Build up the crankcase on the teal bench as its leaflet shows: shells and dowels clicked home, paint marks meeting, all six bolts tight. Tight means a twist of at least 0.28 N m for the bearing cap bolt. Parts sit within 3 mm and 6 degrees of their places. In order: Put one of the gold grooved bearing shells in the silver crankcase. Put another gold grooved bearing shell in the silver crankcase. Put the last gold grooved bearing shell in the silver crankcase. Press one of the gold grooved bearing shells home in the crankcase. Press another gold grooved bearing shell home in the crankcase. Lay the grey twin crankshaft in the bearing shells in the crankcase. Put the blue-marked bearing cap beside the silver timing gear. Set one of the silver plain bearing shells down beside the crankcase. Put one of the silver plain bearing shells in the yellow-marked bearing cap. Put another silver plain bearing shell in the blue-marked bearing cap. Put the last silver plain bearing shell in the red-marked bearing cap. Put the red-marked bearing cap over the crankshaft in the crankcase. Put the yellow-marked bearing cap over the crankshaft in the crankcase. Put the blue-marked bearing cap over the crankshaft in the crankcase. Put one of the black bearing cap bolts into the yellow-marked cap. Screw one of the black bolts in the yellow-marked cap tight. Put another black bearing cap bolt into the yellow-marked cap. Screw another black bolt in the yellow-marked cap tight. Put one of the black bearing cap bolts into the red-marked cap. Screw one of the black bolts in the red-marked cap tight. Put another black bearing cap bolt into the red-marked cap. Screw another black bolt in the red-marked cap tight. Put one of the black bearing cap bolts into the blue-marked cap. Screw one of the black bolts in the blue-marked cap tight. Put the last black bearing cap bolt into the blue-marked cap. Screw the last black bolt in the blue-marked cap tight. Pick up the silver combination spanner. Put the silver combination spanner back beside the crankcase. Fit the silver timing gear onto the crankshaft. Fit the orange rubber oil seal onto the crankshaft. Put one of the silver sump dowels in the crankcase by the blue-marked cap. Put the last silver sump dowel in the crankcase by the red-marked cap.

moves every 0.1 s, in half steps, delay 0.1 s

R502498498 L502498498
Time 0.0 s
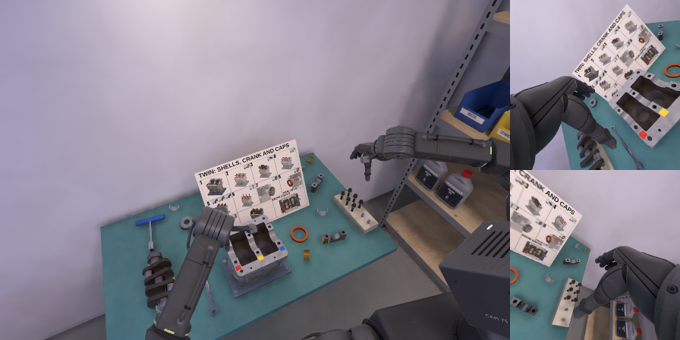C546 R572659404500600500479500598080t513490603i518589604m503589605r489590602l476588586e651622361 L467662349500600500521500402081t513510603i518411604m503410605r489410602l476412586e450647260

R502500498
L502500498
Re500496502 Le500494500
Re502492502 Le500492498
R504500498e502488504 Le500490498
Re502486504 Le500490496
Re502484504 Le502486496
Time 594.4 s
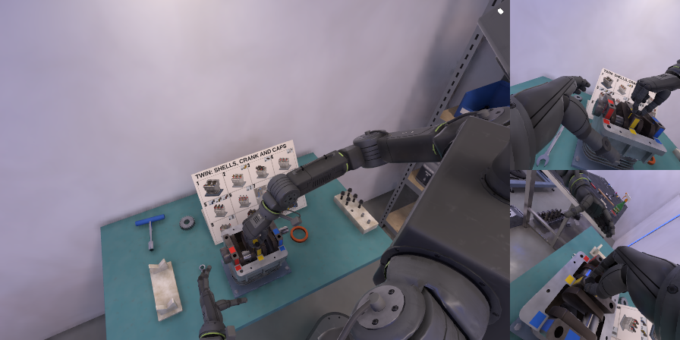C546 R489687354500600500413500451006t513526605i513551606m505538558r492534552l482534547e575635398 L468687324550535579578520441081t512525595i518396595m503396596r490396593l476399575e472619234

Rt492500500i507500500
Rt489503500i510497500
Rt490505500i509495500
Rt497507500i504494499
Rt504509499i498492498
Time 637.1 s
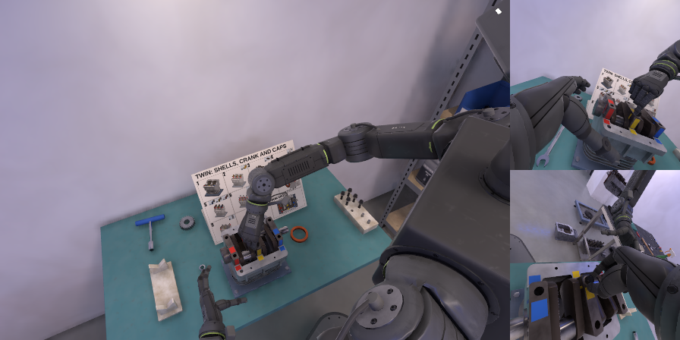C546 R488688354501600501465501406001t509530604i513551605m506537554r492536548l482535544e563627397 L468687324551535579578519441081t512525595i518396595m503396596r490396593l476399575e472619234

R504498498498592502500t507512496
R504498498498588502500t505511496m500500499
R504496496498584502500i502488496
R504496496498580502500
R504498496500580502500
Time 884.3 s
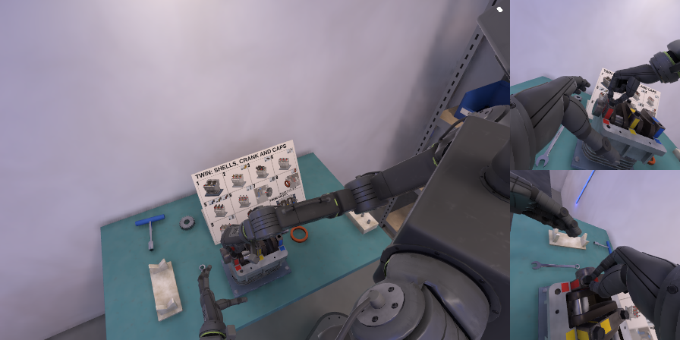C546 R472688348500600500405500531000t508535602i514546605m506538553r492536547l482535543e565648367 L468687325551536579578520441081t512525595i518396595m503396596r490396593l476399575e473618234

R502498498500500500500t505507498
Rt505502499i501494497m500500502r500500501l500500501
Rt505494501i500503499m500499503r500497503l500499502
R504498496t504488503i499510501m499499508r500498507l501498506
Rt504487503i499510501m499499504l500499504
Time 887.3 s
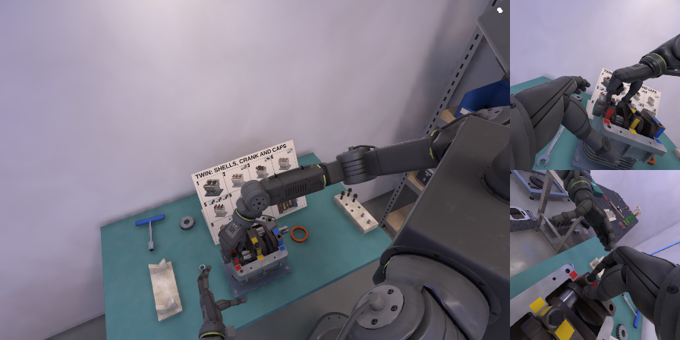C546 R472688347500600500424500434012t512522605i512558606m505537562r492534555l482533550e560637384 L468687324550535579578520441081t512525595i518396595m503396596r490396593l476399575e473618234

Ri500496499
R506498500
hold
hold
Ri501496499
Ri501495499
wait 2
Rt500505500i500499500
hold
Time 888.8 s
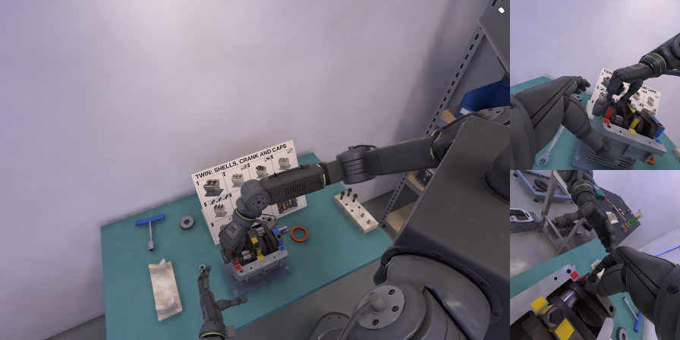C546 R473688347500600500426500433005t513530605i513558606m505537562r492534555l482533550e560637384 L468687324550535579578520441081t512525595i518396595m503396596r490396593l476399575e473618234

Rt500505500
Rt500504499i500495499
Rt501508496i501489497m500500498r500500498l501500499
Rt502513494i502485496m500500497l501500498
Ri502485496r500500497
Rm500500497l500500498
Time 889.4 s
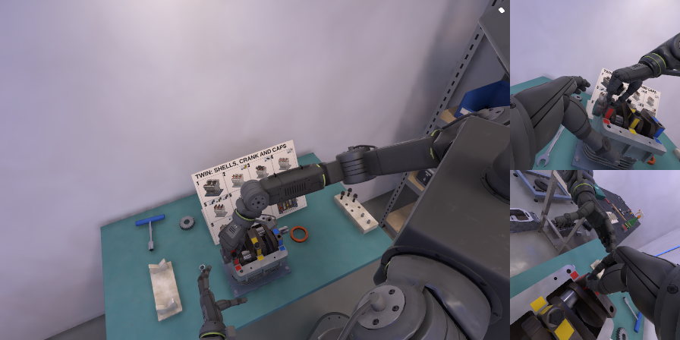C546 R473688347500600500426500433000t512534604i513556605m505537561r492534554l482533549e560637384 L468687324550535579578520441081t512525595i518396595m503396596r490396593l476399575e473618234

Rr500500498l500500498
Rm500500497r500500498
Rr500500498l500500498
hold
Rm500500498r500500498l500501498
hold
hold
Rm500500498r500501498l500501499
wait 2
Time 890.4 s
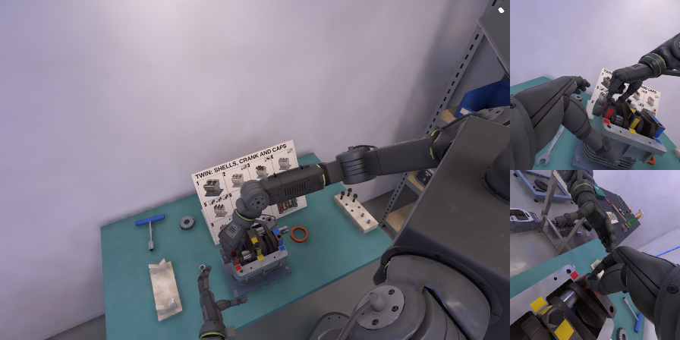C546 R473688347500600500426500433000t512534604i513556605m505537554r492534548l482535544e560637384 L468687324550535579578520441081t512525595i518396595m503396596r490396593l476399575e473618234

hold
hold
Rm500501499r500501499l500500499
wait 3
R504498500500510500500
R504498500500534500500
R504498500500558500500
R504498502500572502500
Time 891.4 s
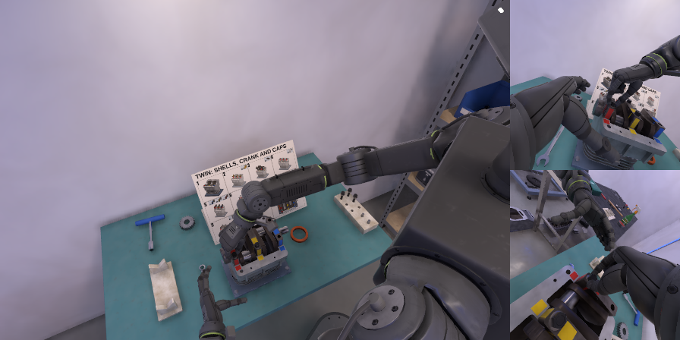C546 R473688347500600500419500441001t511533604i513556605m505538552r492535547l482535542e561637384 L468687324550535579578520441081t512525595i518396595m503396596r490396593l476399575e473618234

R502498502500578502500
R502498502500580502500
R502498498500582500500
R504498496502582500500
R502498496502582500500
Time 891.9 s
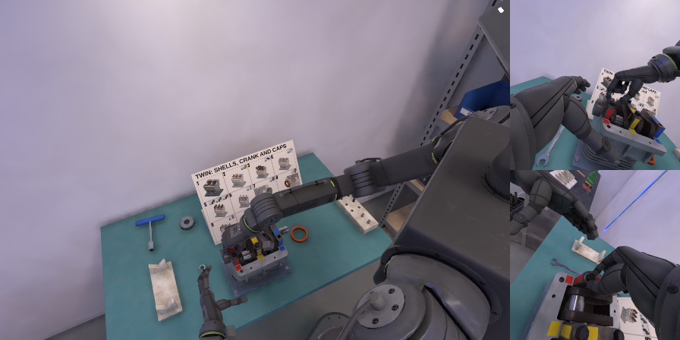C546 R473688347500600500400500492000t511534604i513555605m505538552r492535547l482535542e566644378 L468687325551535579578520441081t512525595i518396595m503396596r490396593l476399575e472618234

R502498498502574502500
R502500498500550502500t506513495i501488496r499501500
Rt505511496i502489496
R504498492500508500500
hold
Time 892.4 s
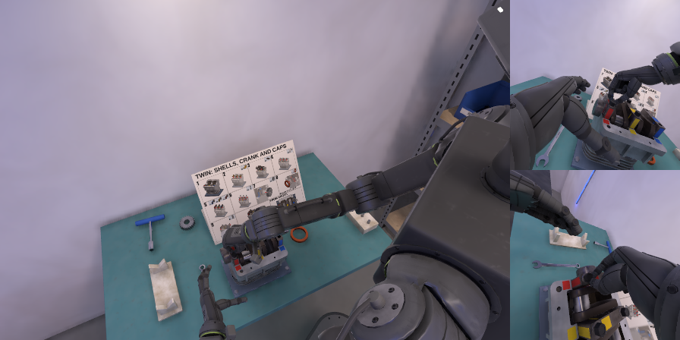C546 R473688348499600500405500531000t510540602i513550604m505538552r491536547l482535542e566649368 L468687325551536579578519441081t512525595i518396595m503396596r490396593l476399575e472618234

hold
Rt504506498i501492498e503508476
Rt504502499i501494498m500500502r500500501l500500501
Rt504492501i500500501m500500504r501498503l501499503
Rt503484503i499505501m500499508r500498507l501498506
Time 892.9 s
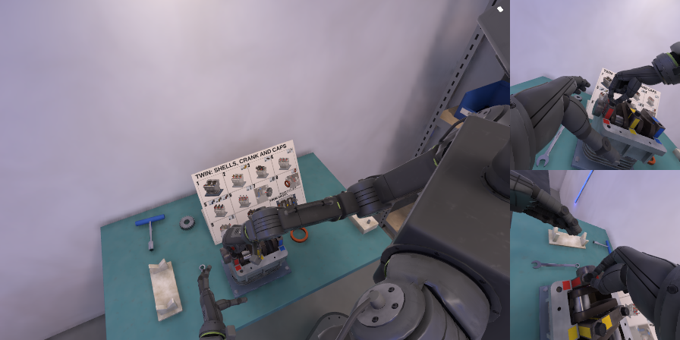C546 R473688347500600500405500532000t509540602i513551604m505538553r491536547l481535543e567650365 L468687324550536579578520441081t512525595i518396595m503396596r490396593l476399575e473618234

Rt503483503i499505501m500499505r500499504l500499504
Rt505486502i500505501r500500502
Rt502494500m500500502r500500502l500500501
Rt500499500i500501500
Rm500500502l500500501
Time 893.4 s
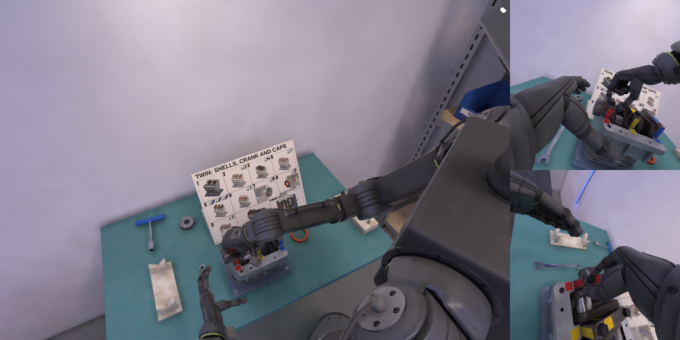C546 R473688346500600500405500531013t513521605i513557606m505536560r492534553l482533548e567650364 L468687324550535579578520441081t512525595i518396595m503396596r490396593l476399575e473618234

Rm500500502r500500502l500500501
hold
Rl501499501
Ri499499500
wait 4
Ri500499499
hold
hold
Ri500499500
hold
R502492500t500499500i500501500
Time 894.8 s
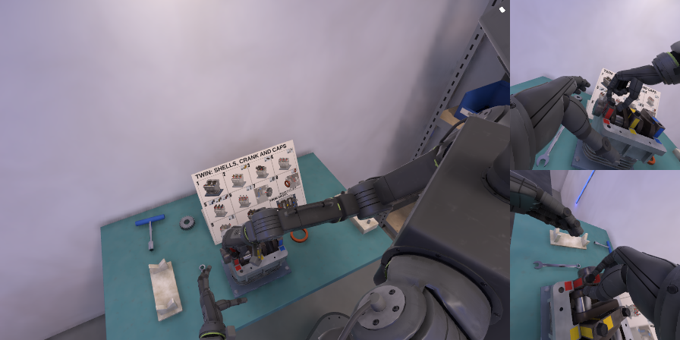C546 R473688346500600500405500531011t513522605i512556605m506536562r492534556l482532550e567650364 L468687324550535579578520441081t512525595i518396595m503396596r490396593l476399575e473618234

R502474500e490490516
R508452504500498500500i500501500e489484532
R526434515500490500500
R549432531500482500500e530498551
R573448548500472500500
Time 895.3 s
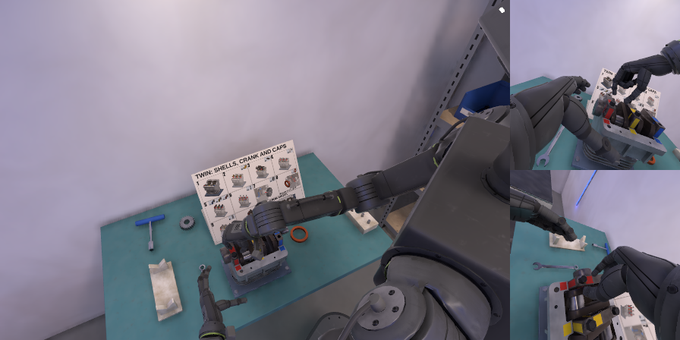C546 R474682347500600500405500530013t512521605i513557605m506536562r492534556l482532550e566649369 L468687324550535579578520441081t512525595i518396595m503396596r490396593l476399575e473618234

R592470559500464500500
R602486565500460498500
R606494567500458498500
R608498567500458498500
R608500569500458498500
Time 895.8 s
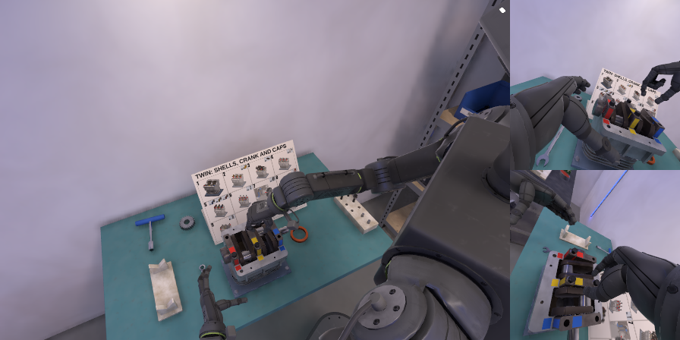C546 R491675358500600501400500506013t512521605i513557605m506536562r492534556l482532550e583649384 L468687324550535579578520441081t512525595i518396595m503396596r490396593l476399575e473618234

R608500569498458498500
R608498569498458498500
R608498571498458500500
R608498571500460500500
R608504571500464500500
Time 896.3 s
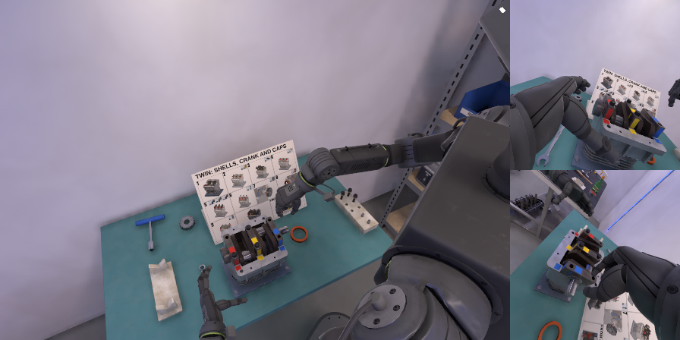C546 R512675372500600501403500477013t512521605i513557605m506536562r492534556l482532550e606640399 L468687324550535579578520441081t512525595i518396595m503396596r490396593l476399575e472618234

R606512571500468500500
R604522571498476498500
R600530571
R598538571
R596544569500498500500
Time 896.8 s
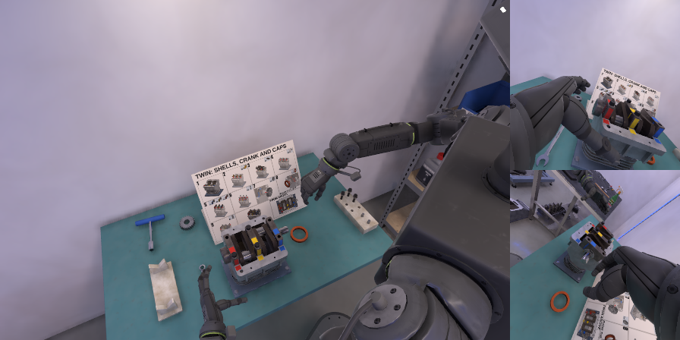C546 R535679388500600500410500457013t512521605i513557605m506536562r492534556l482532550e626625407 L469687324550535579578520441081t512525595i518396595m503396596r490396593l476399575e472618234

R596546567
R596546567
R594546567
R594546567
R594546567
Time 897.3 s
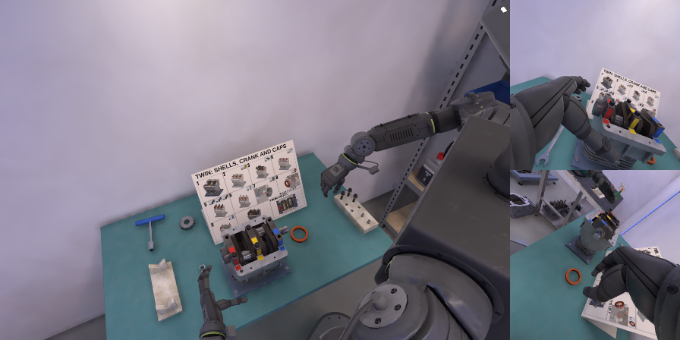C546 R553688401500600500410500456013t512521605i513557605m506536562r492534556l482532550e639613407 L469687324550535579578520441081t512525595i518396595m503396596r490396593l476399575e472619234

R594546567
R594546565
R592546565
R592546565
R590550565
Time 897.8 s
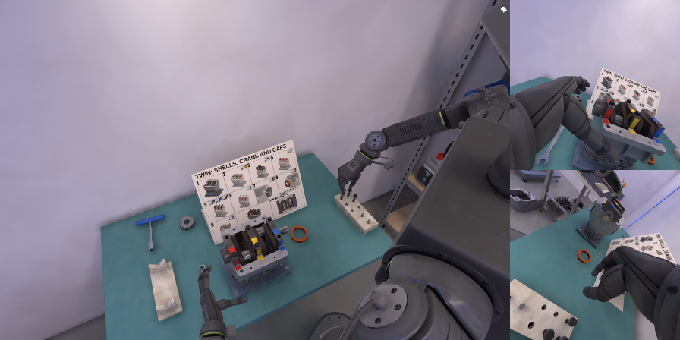C546 R574699417500600500410500456013t512521605i513557605m506536562r492534556l482532550e645608406 L469687324550536579578520441081t512525595i518396595m503396596r490396593l476399575e472619234

R584560562
R572572552
R549578535
R526578515e470564485
R510566504
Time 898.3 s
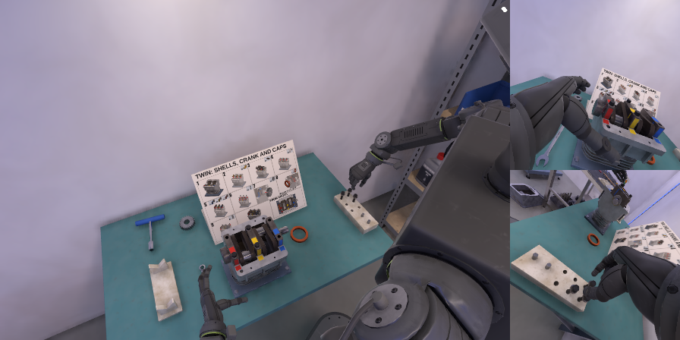C546 R588712428499600500410499456013t512521605i513557605m506536562r492534556l482532550e644616402 L469687325550536579578520441081t512525595i518396595m503396596r490396593l476399575e472619234

R502550500
R500534498
R500524498
R500518498
R502516498
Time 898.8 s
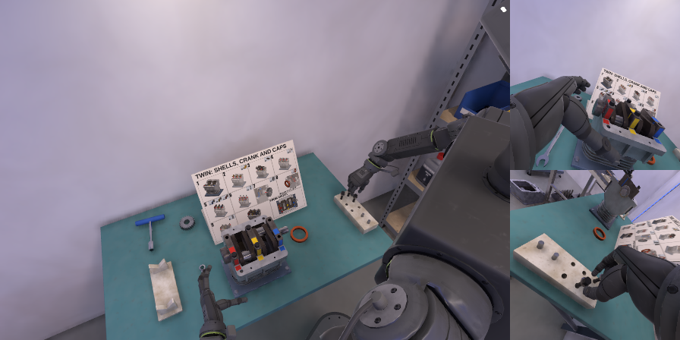C546 R589722428500600500410500456013t512521605i513557605m506536562r492534556l482532550e639625400 L469687325550536579578520441081t512525595i518396595m503396596r490396593l476399575e472618234

R500512498
R502508500
hold
hold
hold
hold
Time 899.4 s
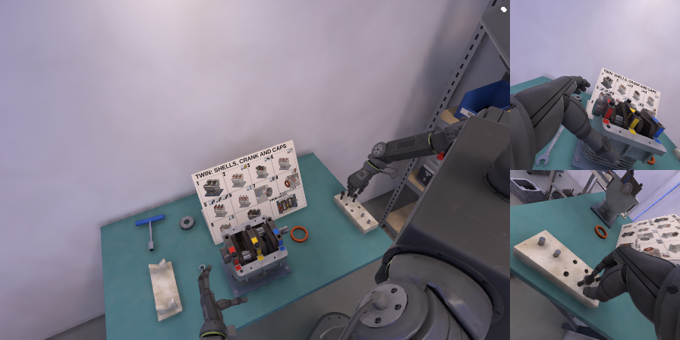C546 R589724429500600500410500456013t512521605i513557605m506536562r492534556l482532550e638627400 L469687325550536579578520441081t512525595i518396595m503396596r490396593l476399575e472619234

hold
R498500496
hold
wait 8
R500498496t500504500i500498501
Rt500506500i500496501
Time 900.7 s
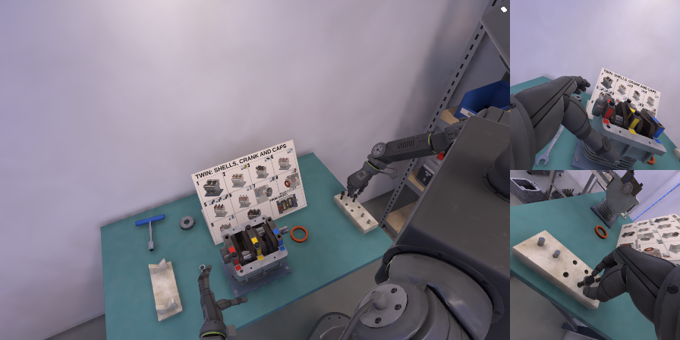C546 R589724428500600500410500456013t512521605i513557605m506536562r492534556l482532550e637627400 L469687325550536579578520441081t512525595i518396595m503396596r490396593l476399575e472619234

Ri500495500
Rt500505500i501493500
Rt500505500i501493500
Rt500503500i501493500
Rt501506498i501494498r500500499
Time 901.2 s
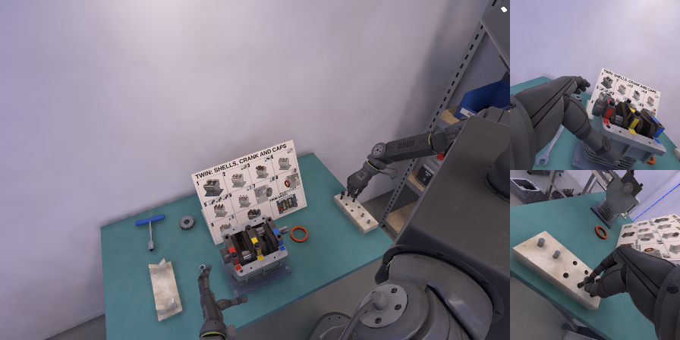C546 R588724428500600500410500456004t513527605i513551606m506536562r492534556l482532550e638627400 L469687325550536579578520441081t512525595i518396595m503396596r490396593l476399575e472619234

R502500498t501512495i502489495m500500498r500500497l500501499
Rt502517493i503485493m500500497l500500498
hold
Rt502515495m500500497r500500498l501500498
Rm500500497r500500498l501501498
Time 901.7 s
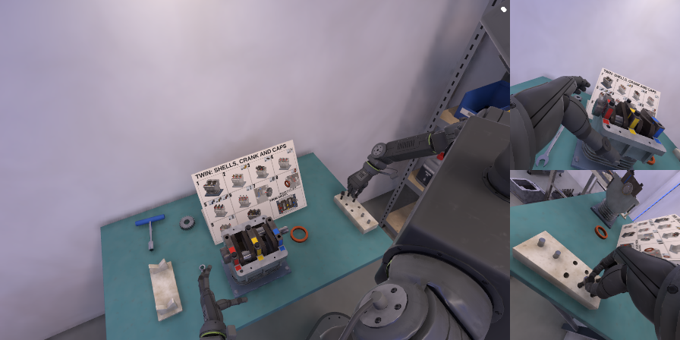C546 R589724428500600500410500456001t513529604i515550606m506536559r492534553l482533548e638627400 L469687325550536579578520441081t512525595i518396595m503396596r490396593l476399575e472619234

Rr500500498
Rm500500497r500500498l500500498
R502494498
R500486498m500500498r500500498l500500498
R500476500
R502466500t503515495m500501498r500501498
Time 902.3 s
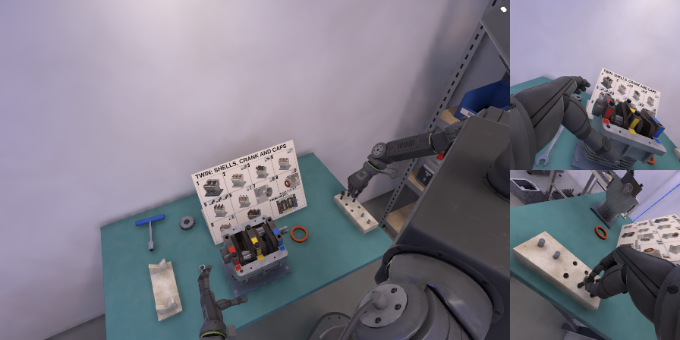C546 R589724428500600500410500456002t513529604i515550606m506537555r492534550l482533545e638626400 L469687325550536579578520441081t512525595i518396595m503396596r490396593l476399575e472618234

R502462498
R502462498
R500460498
R500450498
R500432498
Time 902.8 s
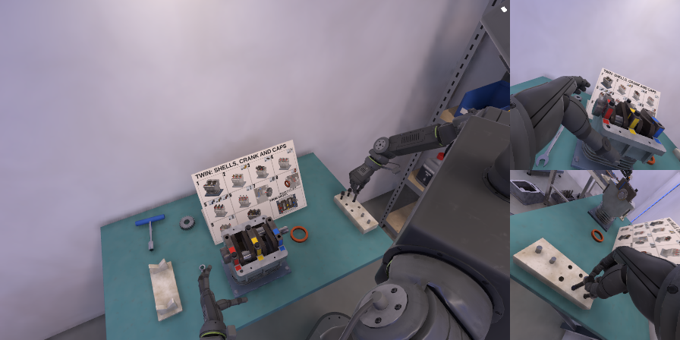C546 R588716428500600501410500456002t513529604i515550606m506538553r492535548l482533544e642620401 L469687325550536579578520441081t512525595i518396595m503396596r490396593l476399575e472619234

R498408496
R486392488
R467390477
R445398466
R427412458
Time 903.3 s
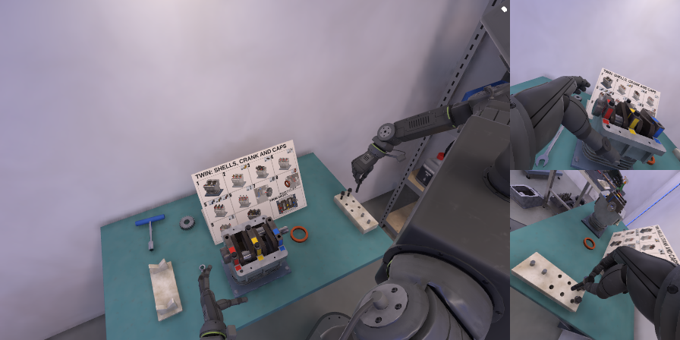C546 R586699427500600501410501456002t513529604i515550606m506538553r492535548l482533544e647604405 L469687325550536579578520441081t512525595i518396595m503396596r490396593l476399575e472619234

R417420452
R412426449498498502500t504515495r500501499l500501499
R410428449
R408430447500498502500
R408434445500496500500
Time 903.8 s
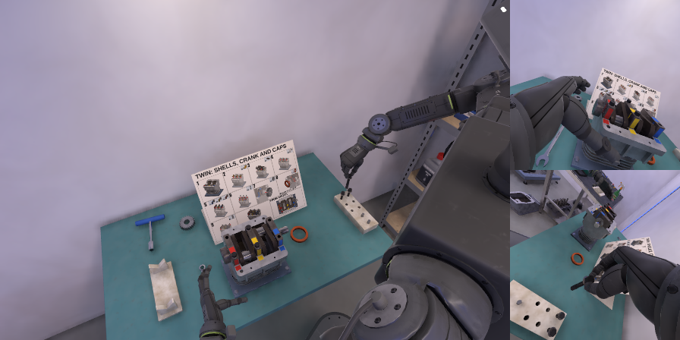C546 R572683419501600500410501456002t514529604i515550606m506538553r492535548l482534543e647597408 L469687325550536579578520441081t512525595i518396595m503396596r490396593l476399575e472619234

R404440443e466546511
R402450441500496502500
R398460439500496502500
R398468435500494502500
R396472435
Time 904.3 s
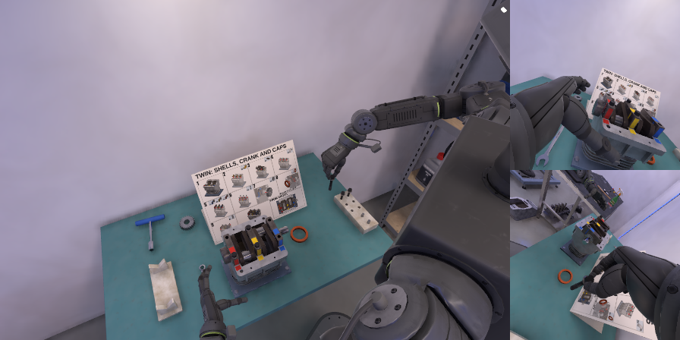C546 R550671406500600500412501453002t515529604i515550606m506538553r492536547l482534543e640607409 L469687325550536579578520441081t512525595i518396595m503396596r490396593l476399575e472619234

R396474435500494500500
R396474433
R398476433500494502500
R396476435500494502500
R396480437t500515495i501485494l500501500
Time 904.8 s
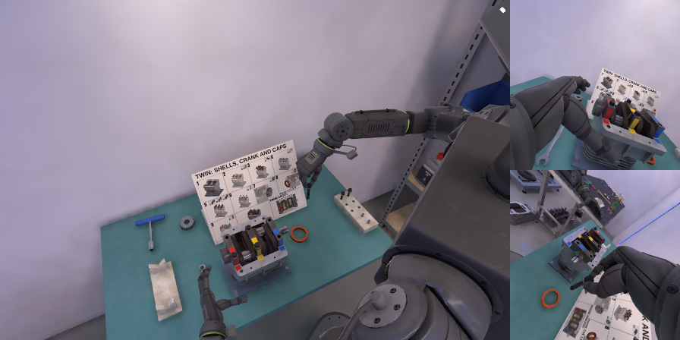C546 R528665393501600500414501450002t516529604i515550606m506538553r492536547l482534543e621623410 L468687324550536579578520441081t512525595i518396595m503396596r490396593l476399575e472618234

R394484439500496500500
R394490441
R392496443500498502500
R390502445
R390504447
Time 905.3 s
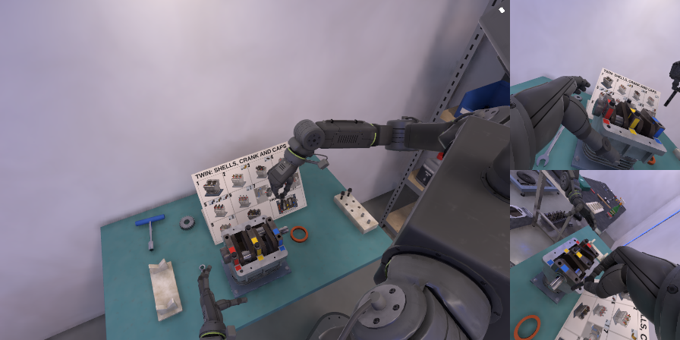C546 R506663380501600500415501447002t515529604i514550605m506538553r492536547l482535543e596631407 L468687324550536579578520441081t512525595i518396595m503396596r490396593l476399575e473618234

R390506449
R388506449
R388508449
R388510447e389476451
R397514451e399466457
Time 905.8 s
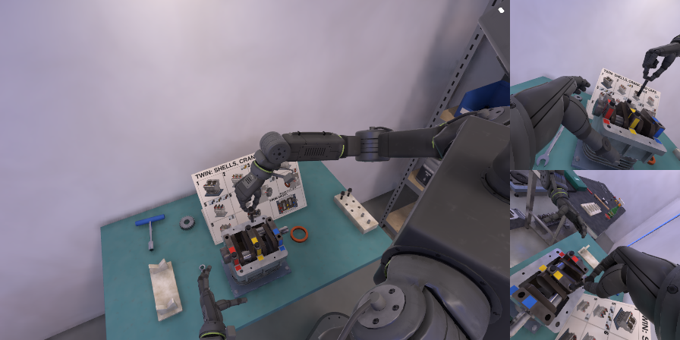C546 R482664369501600500415501447002t515529604i514550605m506538553r492536547l482535543e572633398 L468687324550536579578520441081t512525595i518396595m503396596r490396593l476399575e473618234

R411520459
R435526472
R464532485
R488528494
R500520500
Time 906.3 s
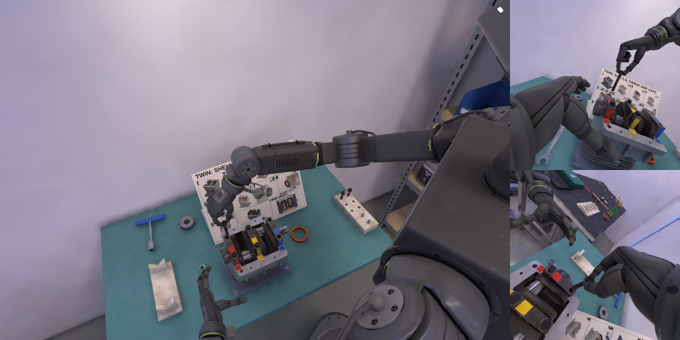C546 R465668361501600500415501447002t515529604i514550605m506538553r492536547l482535543e556628389 L468687324550535579578520441081t512525595i518396595m503396596r490396593l476399575e473618234

Rt500515494
hold
hold
hold
hold
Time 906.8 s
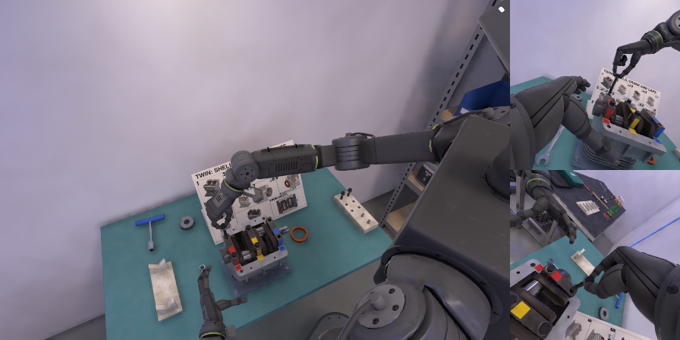C546 R464672361500600500415500447002t514529604i514550605m506538553r492536547l482535543e556629388 L468687324550535579578520441081t512525595i518396595m503396596r490396593l476399575e473618234

hold
R506496502
R506496504
hold
Rt500515495
hold
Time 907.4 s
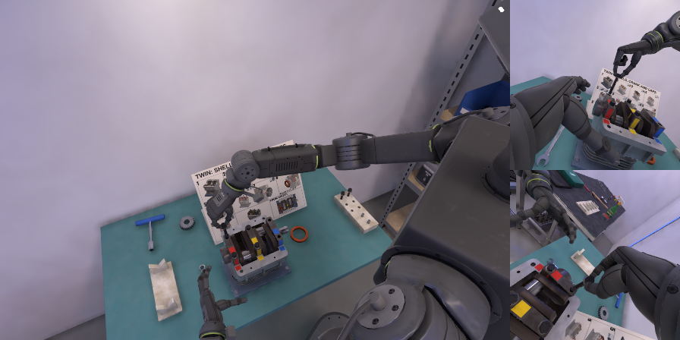C546 R464671362500600500415500447002t514529604i514550605m506538553r492536547l482535543e556629389 L468687324550535579578520441081t512525595i518396595m503396596r490396593l476399575e473618234

R504498500
hold
hold
hold
hold
hold
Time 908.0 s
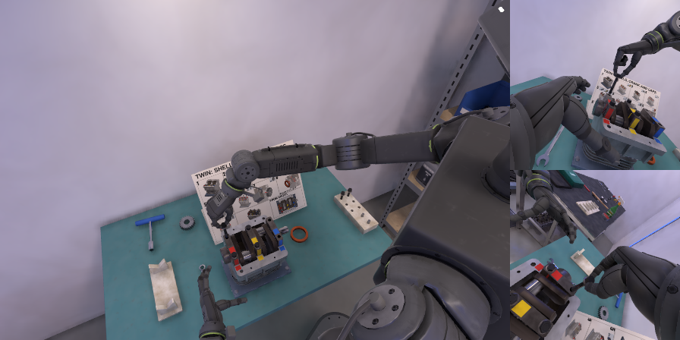C546 R464671362500600500415500447002t513529604i514550605m506538553r492536547l482535543e556629389 L468687324550535579578520441081t512525595i518396595m503396596r490396593l476399575e473618234

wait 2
R506500502498500504500
R508504504494500506500
R508506506494500506500
R506506504
R504506502
R502506500
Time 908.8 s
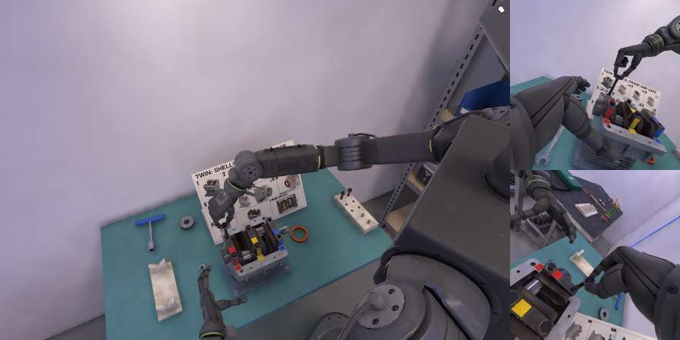C546 R465672362497600498415496447002t513529604i514550605m506538553r492536547l482535543e558630389 L468687324550535579578520441081t512525595i518396595m503396596r490396593l476399575e473618234

R502504500
R502506500
R504508500
R504510500
R504510500
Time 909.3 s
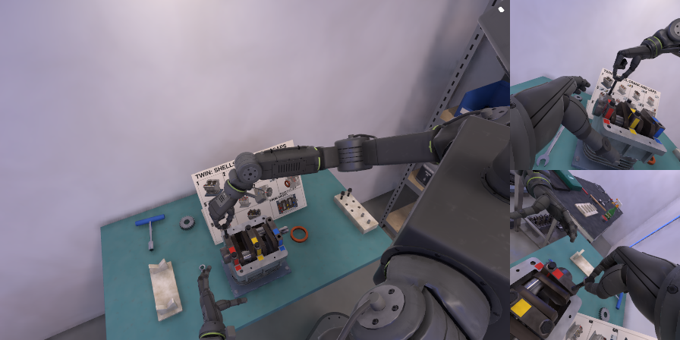C546 R464674362497600497415496447002t513529604i514550605m506538553r492536547l482535543e558631389 L468687324550535579578520441081t512525595i518396595m503396596r490396593l476399575e473618234

R504512500
R502512500
R502514500
R502512500
R504514500
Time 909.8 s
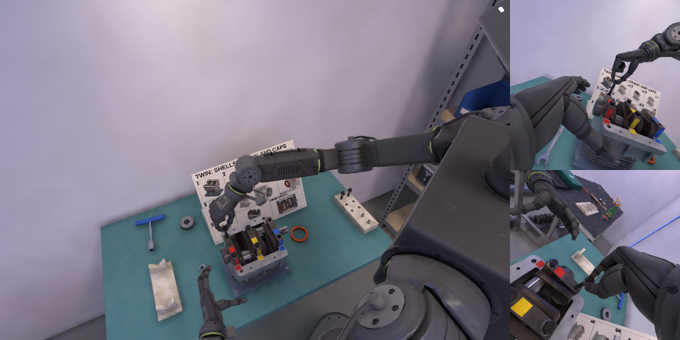C546 R464677362497600497415496447002t513529604i514550605m506538553r492536547l482535543e558632388 L468687324550535579578520441081t512525595i518396595m503396596r490396593l476399575e473618234

R504514500
R506514500
R504512500
R504512500
R504510500
